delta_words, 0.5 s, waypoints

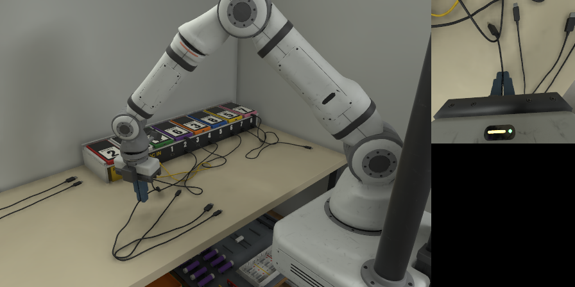R -196 546 821, 4 100 8, 91 0 -42, 2. Base. Camera 600, 0 43 90, 100 0 0

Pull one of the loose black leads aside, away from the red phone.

R left 5 up 13 near 4 cw 1 close 2
